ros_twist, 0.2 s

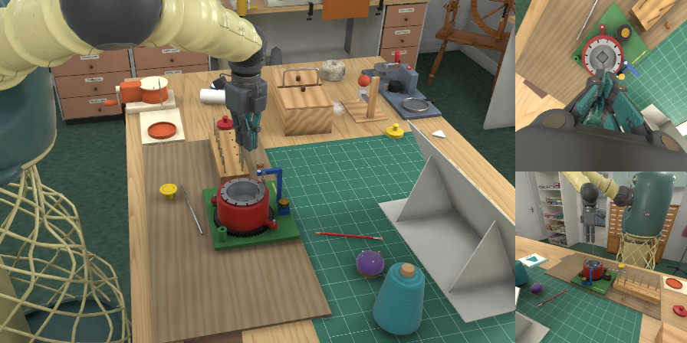R 585 -325 276, 0 1 -100, 96 30 0, 2. Base. Camera 218 -1276 919, 31 75 -58, 92 -38 0

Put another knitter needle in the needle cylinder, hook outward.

twist: {linear: {x: -0.021, y: -0.076, z: 0.003}, angular: {x: -0.04, y: 0.02, z: -0.69}}
gripper: {position: 0.000}
cmd_vel: {linear: {x: 0.000, y: 0.000}, angular: {z: 0.00}}
